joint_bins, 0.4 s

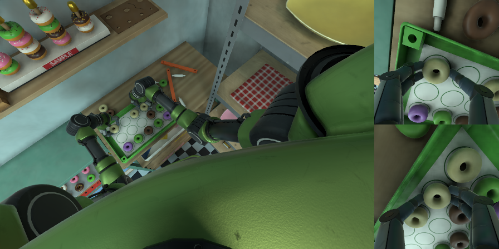R joints -27 20 73 26 -61 137, 561 75 24, -1 -1 -100, -43 -90 1, 46, tips 0 -32 145, 12 31 146, -12 32 146. L joints 17 0 98 38 -85 108, 488 278 24, 0 0 -100, 57 -82 0, 46, tips 0 32 145, 12 -32 147, -12 -32 147. Torso joints 690. Base. Camera 83 -19 848, 31 -12 -94, -37 -93 0

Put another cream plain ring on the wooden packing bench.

133 127 153 120 106 142 62 128 128 128 128 128 128 128 128 128 119 134 145 122 119 152 64 128 128 128 128 128 128 128 128 128 128 128 128 128
